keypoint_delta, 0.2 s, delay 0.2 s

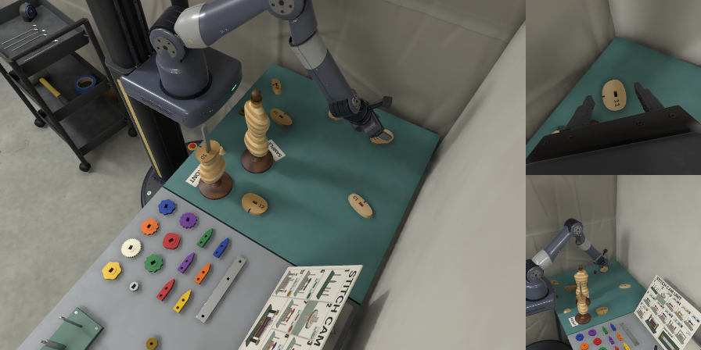R 377 911 743, 68 70 21, 29 0 -96, 75. Base. Camera 986, 1 85 53, 100 -1 0

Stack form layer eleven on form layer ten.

R515521518505501495498501493 B500500500
